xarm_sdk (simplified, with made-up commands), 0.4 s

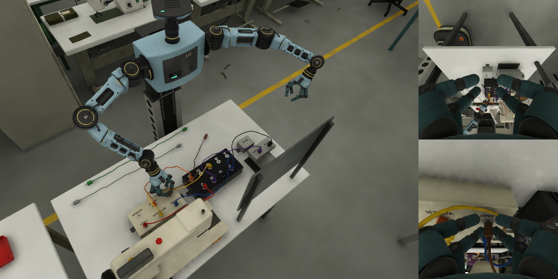R 470 -343 76, 50 8 -86, -15 99 1, 20, tips 19 -19 109, 19 18 108, -19 13 129, -19 -12 129. L 479 487 254, 0 -50 -87, 100 -1 1, 24, tips 19 20 109, 19 -20 109, -19 -21 131, -19 21 131. Base. Camera 954 -541 1306, -41 38 -83, 61 79 6
right.set_servo_cartesian([470.1, -342.8, 75.5, 179.4, 30.5, -171.9])
right.set_gripper_position(154)
right.move_thumb(18.6, -18.8, 108.8)
right.move_index(18.6, 17.6, 107.7)
right.move_middle(-18.6, 13.3, 129.5)
right.move_ring(-18.6, -12.5, 128.6)
left.set_servo_cartesian([479.2, 487.2, 253.7, 179.5, 30.0, 89.2])
left.set_gripper_position(181)
left.move_thumb(18.6, 20.0, 109.2)
left.move_index(18.6, -20.1, 109.3)
left.move_middle(-18.6, -21.3, 130.9)
left.move_ring(-18.6, 21.5, 130.6)
base.move(0.0, 0.0, 0.0)

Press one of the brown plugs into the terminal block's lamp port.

right.set_servo_cartesian([469.9, -342.7, 68.4, 179.4, 30.1, -172.0])
right.set_gripper_position(157)
right.move_index(18.6, 17.5, 108.5)
right.move_middle(-18.6, -1.8, 123.1)
right.move_ring(-18.6, 2.1, 122.5)
left.set_servo_cartesian([479.5, 487.0, 253.7, 179.5, 29.9, 89.2])
left.set_gripper_position(178)
left.move_index(18.6, -19.7, 109.3)
left.move_middle(-18.6, -21.3, 130.2)
left.move_ring(-18.6, 21.7, 130.3)
base.move(-0.1, 0.0, 0.0)
